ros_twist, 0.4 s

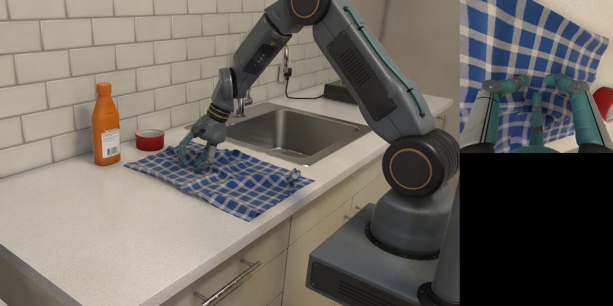R 635 24 929, 29 24 -93, 92 -33 21, 30, tips 0 -22 146, 21 12 147, -19 12 146. Camera -139 882 1412, 56 -74 -36, -78 -62 5

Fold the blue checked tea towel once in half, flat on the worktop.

twist: {linear: {x: 0.014, y: -0.005, z: 0.001}, angular: {x: 0.00, y: 0.00, z: 0.00}}
gripper: {position: 0.053}
thumb: {thumb_x: 0.000, thumb_y: -0.025, thumb_z: 0.001}
index: {index_x: 0.011, index_y: 0.004, index_z: -0.001}
middle: {middle_x: -0.020, middle_y: 0.011, middle_z: 0.000}
